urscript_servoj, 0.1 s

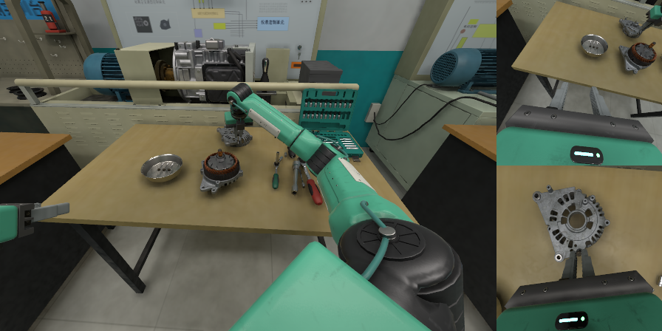R joints 61 52 -38 79 -129 97 39, 713 -528 74, 32 -18 -93, -48 -88 1, 10. L joints 66 37 -46 128 -121 84 35, 551 72 198, 59 -49 -64, -65 -76 -1, 44. Torso joints 434. Camera 119 -59 488, 59 -53 -62, -67 -75 0
servoj([1.0732, 0.8996, -0.6708, 1.3726, -2.2587, 1.6875, 0.6805]) # right
rq_move(231) # right
servoj([1.1546, 0.6455, -0.8044, 2.2424, -2.1111, 1.4734, 0.6186]) # left
rq_move(152) # left
set_torso([0.434])

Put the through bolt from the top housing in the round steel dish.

servoj([1.1024, 0.8967, -0.6715, 1.3677, -2.2552, 1.7136, 0.6742]) # right
rq_move(236) # right
